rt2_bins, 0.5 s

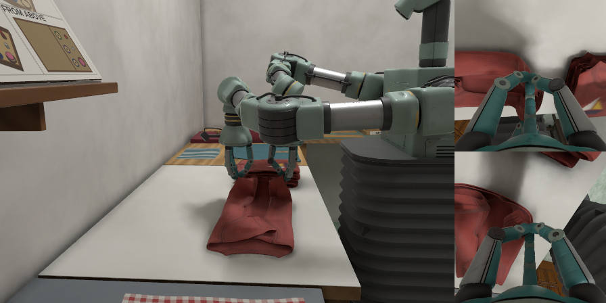R 386 -50 81, 0 -9 -100, -99 15 -1, 0, tips 0 -9 145, 5 1 147, -8 3 149. L 532 -49 81, 0 -8 -100, 53 -85 7, 0, tips 0 2 146, 6 -5 148, -9 -6 145. Base. Camera 430 1054 368, 11 -97 -20, -99 -11 -2

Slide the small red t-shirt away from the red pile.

0 127 151 151 118 127 126 207 128 128 128 128 128 128 128 128 128 130 150 151 117 127 126 208 128 128 128 128 128 128 128 128 128 128 128 128
